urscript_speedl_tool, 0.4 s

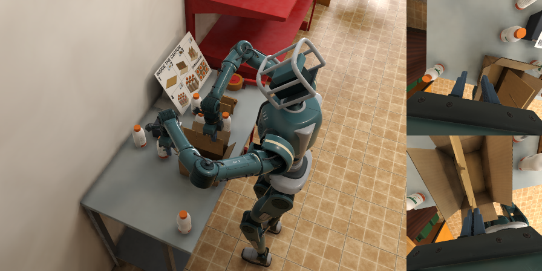R 35 1286 1021, 8 100 -3, 40 0 92, 2. L -154 1278 956, 0 100 0, 39 0 92, 33. Base. Camera 2432, -1 78 63, 100 1 0

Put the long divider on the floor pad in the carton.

speedl(in_tool([0.006, 0.000, 0.024, 0.00, 0.00, 0.00]), a=5) # right
rq_move(254) # right
speedl(in_tool([0.000, 0.000, 0.000, 0.00, 0.00, 0.00]), a=5) # left
rq_move(179) # left
set_base([0.000, 0.000, 0.000])
